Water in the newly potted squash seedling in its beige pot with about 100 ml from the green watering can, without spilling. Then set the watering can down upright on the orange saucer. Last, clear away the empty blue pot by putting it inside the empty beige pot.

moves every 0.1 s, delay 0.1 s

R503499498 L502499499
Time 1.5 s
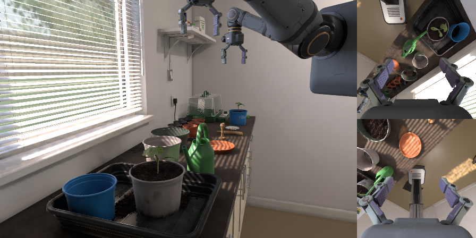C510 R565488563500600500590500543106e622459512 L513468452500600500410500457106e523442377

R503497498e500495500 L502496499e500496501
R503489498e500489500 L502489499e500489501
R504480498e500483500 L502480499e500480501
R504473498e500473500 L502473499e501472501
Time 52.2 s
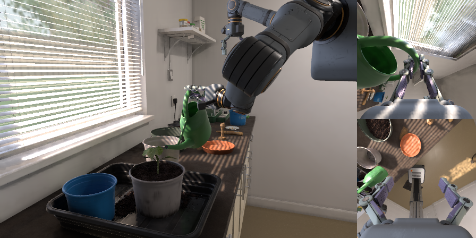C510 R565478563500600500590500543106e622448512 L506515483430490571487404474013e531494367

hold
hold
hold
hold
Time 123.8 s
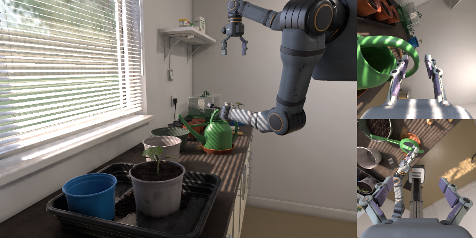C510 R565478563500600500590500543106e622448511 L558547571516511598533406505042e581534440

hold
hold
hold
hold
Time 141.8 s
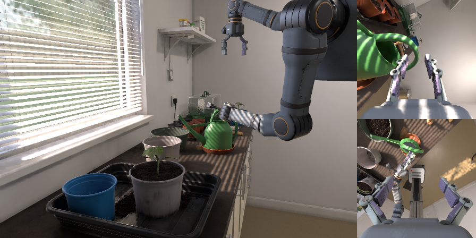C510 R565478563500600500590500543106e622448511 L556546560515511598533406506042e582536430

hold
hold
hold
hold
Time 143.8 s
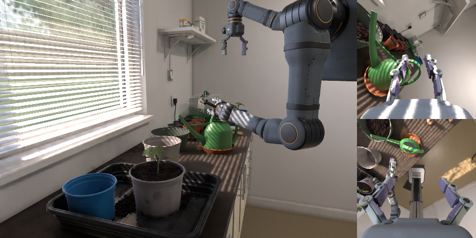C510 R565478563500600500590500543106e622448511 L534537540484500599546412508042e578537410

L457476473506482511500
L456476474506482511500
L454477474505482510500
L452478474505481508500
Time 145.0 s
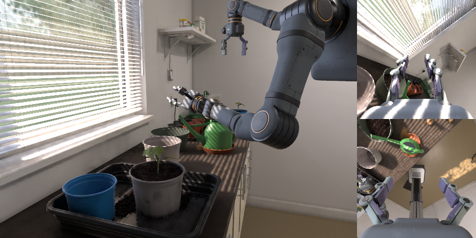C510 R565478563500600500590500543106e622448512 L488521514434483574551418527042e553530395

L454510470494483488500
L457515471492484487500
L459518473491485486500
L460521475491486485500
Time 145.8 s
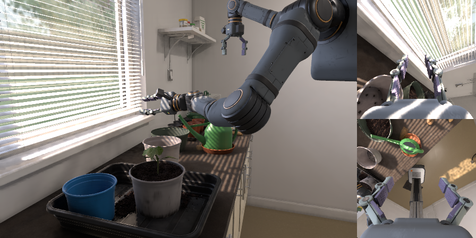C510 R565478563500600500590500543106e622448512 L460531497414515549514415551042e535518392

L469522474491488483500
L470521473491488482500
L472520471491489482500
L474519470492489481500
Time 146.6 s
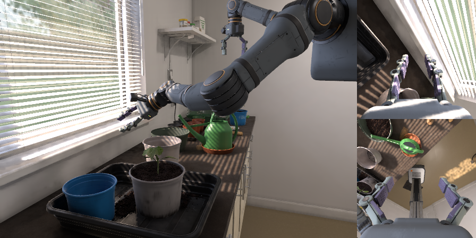C510 R565478563500600500590500543106e622448512 L440545480419555521468430564042e523508395

L486511462493490480500
L489509461493490479500
L492508460494490479500
L495507459495489479500
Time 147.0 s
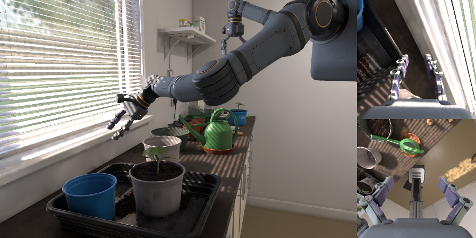C510 R565478563500600500590500543106e622448512 L435549469432573507447444564042e518502396

L498505460496489479500
L500503460497489479500
L502501461499489479500
L504499461500488479500
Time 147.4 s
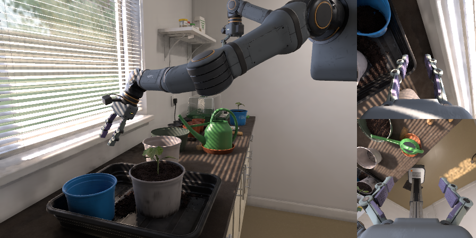C510 R565478563500600500590500543106e622448512 L433552455453588496427464558042e514495396

L505497462501488479500
L506494462503489479500
L505491462504489479500
L505490462506489480500
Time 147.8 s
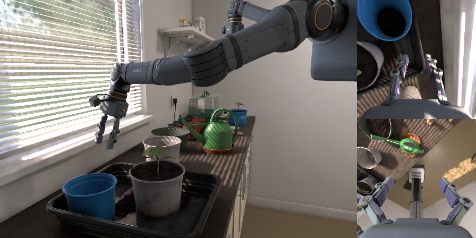C510 R565478563500600500590500543106e622448512 L434552445473596493415480549042e512491396

L502489458507489481500
L499492454507490484500
L494504448506492488500
L492519447505494493500
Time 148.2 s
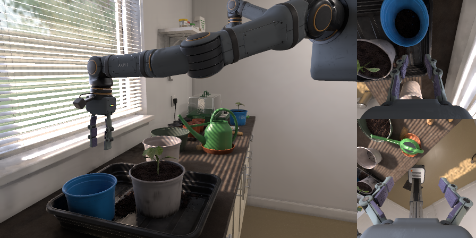C510 R565478563500600500590500543106e622448512 L433549432495600498407496538042e510486397

L494533453
L497538462500499500500
L500533472498501501500
L502525480497502502500
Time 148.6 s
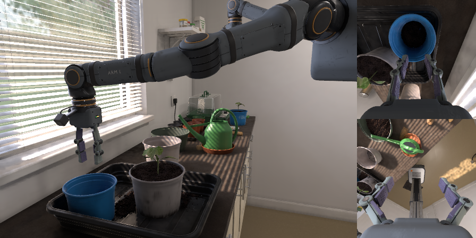C510 R565477563500600500590500543106e622448512 L430557417502600503405501533042e509487401

L503514488
hold
hold
L503499499499500501500
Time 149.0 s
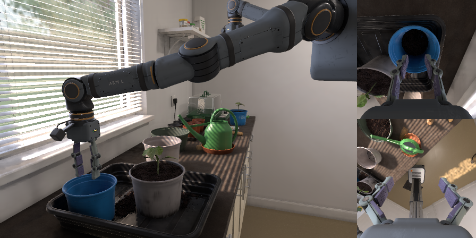C510 R565478563500600500590500543106e622448512 L430564412501600501406500534042e510489404

hold
hold
hold
hold
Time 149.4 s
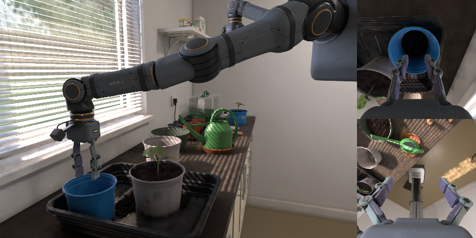C510 R565478563500600500590500543106e622448512 L430565412500600500406500534042e510489404

hold
hold
hold
hold
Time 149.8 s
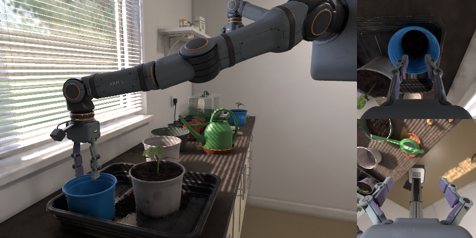C510 R565478563500600500590500543106e622448512 L430565412500600500406500534042e510489404

hold
hold
hold
hold
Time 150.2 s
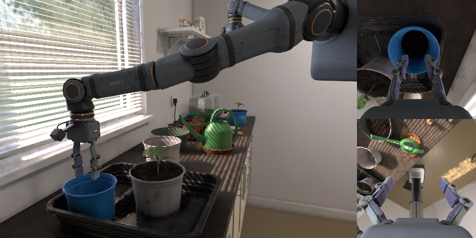C510 R565478563500600500590500543106e622448512 L430565412500600500406500534042e510489404

hold
L505499499500500500532
L506501499
L507503499
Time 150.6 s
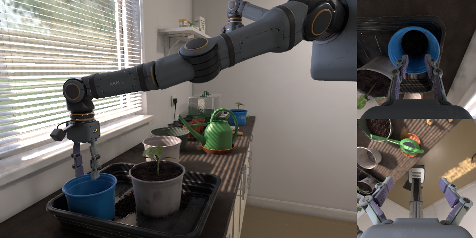C510 R565478563500600500590500543106e622448512 L430565412500600500406500534042e510489404

L508505499
L508505499
L508504499
hold
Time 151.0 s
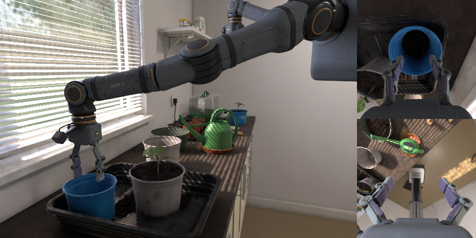C510 R565478563500600500590500543106e622448512 L431567412500600500406500534071e510490402

L505500500
L504498500500499500500
L504498500
hold
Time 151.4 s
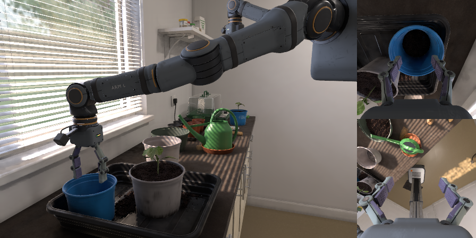C510 R565478563500600500590500543106e622448512 L432568412500600500406500534074e511491401

hold
hold
R504501497 L504499499
R504506497e500506500 L504504499e500507502
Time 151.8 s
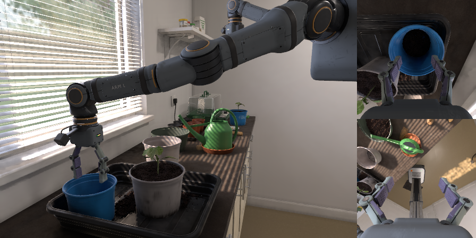C510 R565478563500600500590500543106e622448512 L432568412500600500406500533074e511491401

R504515497e500514499 L504513499e500515502
R504525498e499524500 L503523499e500525503
R503532498e499535500 L503530500e500531506
R503536498e498540501 L503534500e499533508
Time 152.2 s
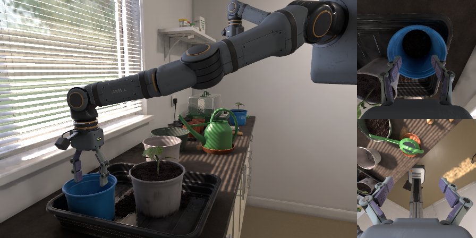C510 R565481563500600500590500543106e622452512 L432571412500600500406500533074e511494401

R503534498e499537500 L503532500e500532506
R504531498e499531500 L503530499e500531504
R504528497e500527499 L503527499e500530502
R504525497e501520499 L503523499e500529498
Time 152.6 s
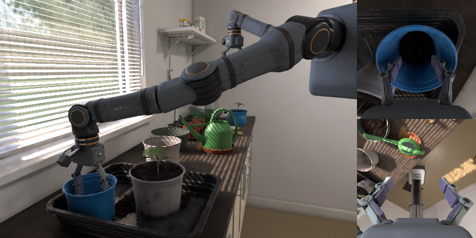C510 R564492563500600500590500543106e622465512 L432582412500600500406500533074e511504403

R504518497e502510498 L503516499e500523496
Re502502498 Le500514497
hold
hold
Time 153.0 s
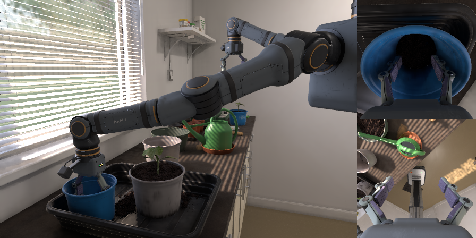C510 R565499563500600500590500543106e622470512 L432589412500600500406500533074e511512401

hold
hold
hold
hold
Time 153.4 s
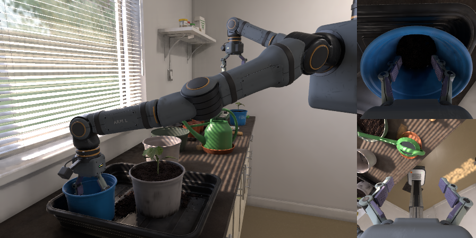C510 R565499563500600500590500543106e622470512 L432589412500600500406500533074e511512401

hold
hold
hold
hold
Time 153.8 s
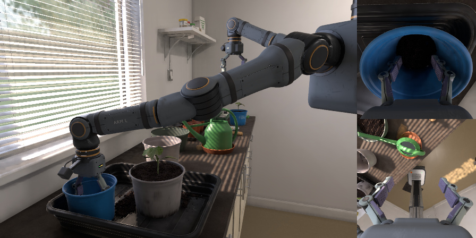C510 R565499563500600500590500543106e622470512 L432589412500600500406500533074e511512401

hold
hold
hold
hold
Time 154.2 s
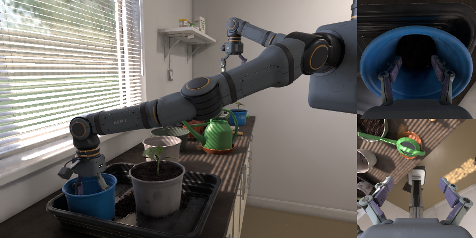C510 R565499563500600500590500543106e622470512 L432589412500600500406500533074e511512401

hold
hold
hold
hold
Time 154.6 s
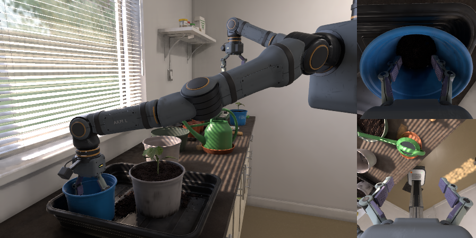C510 R565499563500600500590500543106e622470512 L432589412500600500406500533074e511512401

hold
hold
hold
hold
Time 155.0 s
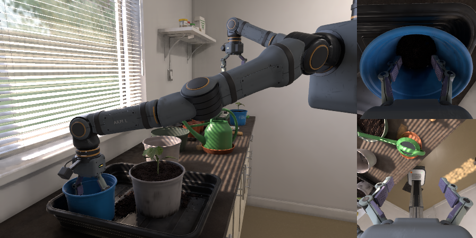C510 R565499563500600500590500543106e622470512 L432589412500600500406500533074e511512401

hold
hold
hold
hold
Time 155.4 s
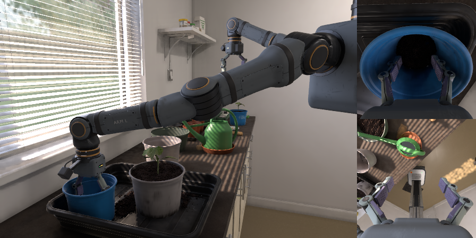C510 R565499563500600500590500543106e622470512 L432589412500600500406500533074e511512401

hold
hold
hold
hold
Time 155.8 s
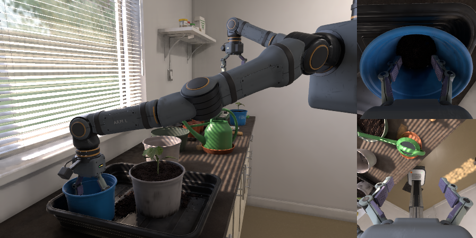C510 R565499563500600500590500543106e622470512 L432589412500600500406500533074e511512401

hold
hold
hold
hold
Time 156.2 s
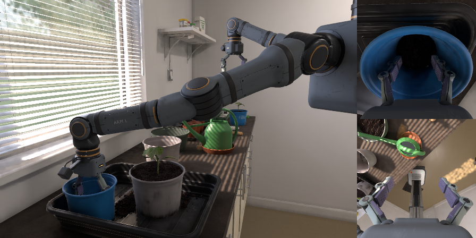C510 R565499563500600500590500543106e622470512 L432589412500600500406500533074e511512401

hold
hold
hold
hold
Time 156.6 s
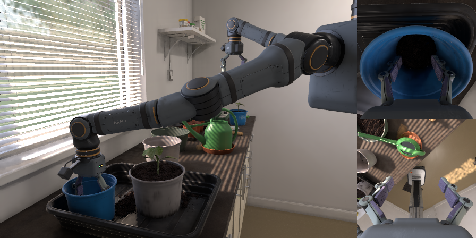C510 R565499563500600500590500543106e622470512 L432589412500600500406500533074e511512401

hold
hold
hold
hold
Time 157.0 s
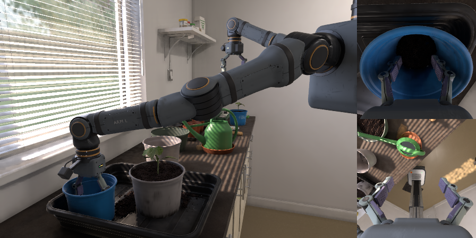C510 R565499563500600500590500543106e622470512 L432589412500600500406500533074e511512401

hold
hold
hold
L504498499500500500524
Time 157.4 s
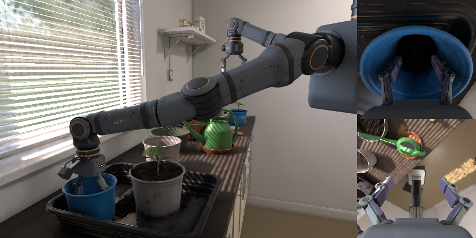C510 R565499563500600500590500543106e622470512 L432589412500600500406500533074e511512401

hold
hold
hold
hold
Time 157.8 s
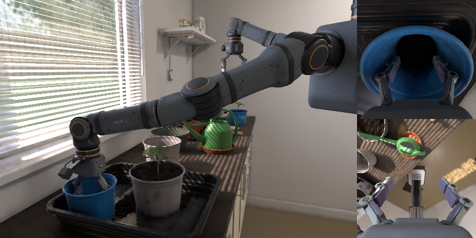C510 R565499563500600500590500543106e622469512 L432589412500600500406500533086e511512401

hold
hold
hold
hold
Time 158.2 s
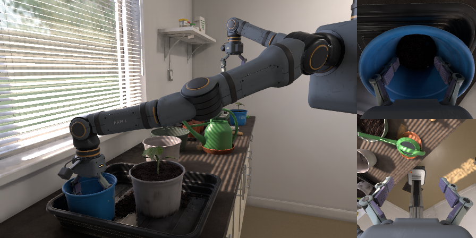C510 R565499563500600500590500543106e622469512 L432589412500600500406500533091e511512401

hold
hold
hold
hold
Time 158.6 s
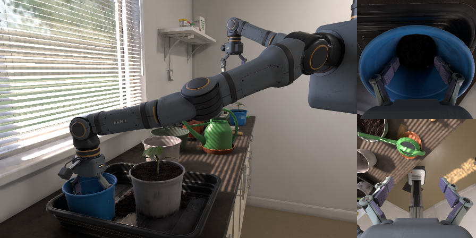C510 R565499563500600500590500543106e622469512 L432589412500600500406500533091e511512401

hold
hold
hold
hold
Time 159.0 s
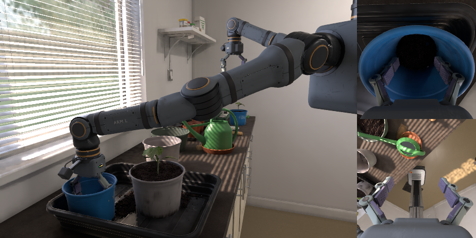C510 R565499563500600500590500543106e622469512 L432589412500600500406500533091e511512401

hold
hold
hold
hold
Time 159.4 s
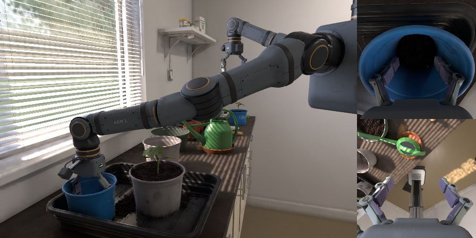C510 R565499563500600500590500543106e622469512 L432589412500600500406500533091e511512401

hold
hold
hold
hold
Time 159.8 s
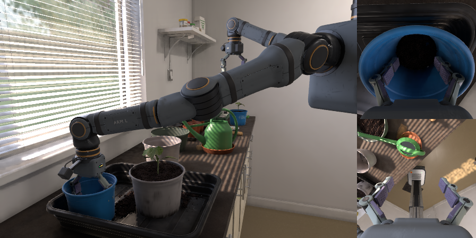C510 R565499563500600500590500543106e622469512 L432589412500600500406500533091e511512401

hold
hold
hold
hold
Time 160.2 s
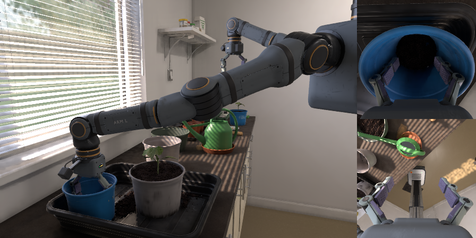C510 R565499563500600500590500543106e622469512 L432589412500600500406500533091e511512401

hold
hold
hold
hold
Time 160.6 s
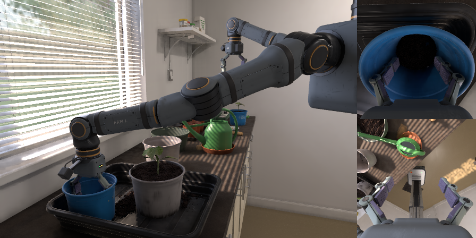C510 R565499563500600500590500543106e622469512 L432589412500600500406500533091e511512401

hold
hold
hold
hold
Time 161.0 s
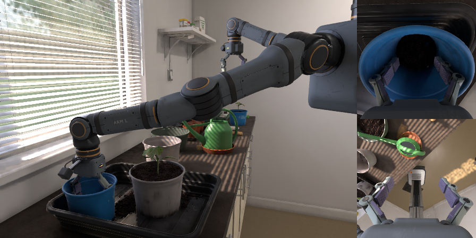C510 R565499563500600500590500543106e622469512 L432589412500600500406500533091e511512401

hold
hold
hold
hold
